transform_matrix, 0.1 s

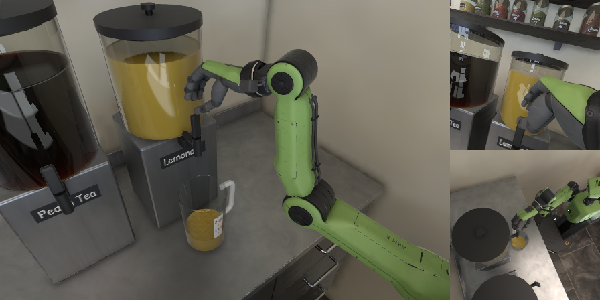R 626 68 450, 44 39 -81, 88 -4 46, 23, tips 17 30 123, 20 68 125, 4 66 124, -12 68 122. Camera 159 332 741, 63 -47 -62, -59 -81 0
matrix: -0.149 0.885 0.441 0.626 0.918 -0.041 0.394 0.068 0.366 0.464 -0.807 0.450; gripper: 0.023; thumb: 0.017 0.030 0.123; index: 0.020 0.068 0.125; middle: 0.004 0.066 0.124; ring: -0.012 0.068 0.122

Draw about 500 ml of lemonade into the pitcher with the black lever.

matrix: -0.144 0.885 0.443 0.602 0.919 -0.046 0.391 0.067 0.366 0.463 -0.807 0.468; gripper: 0.032; thumb: 0.016 0.024 0.124; index: 0.020 0.070 0.125; middle: 0.004 0.070 0.125; ring: -0.012 0.072 0.122
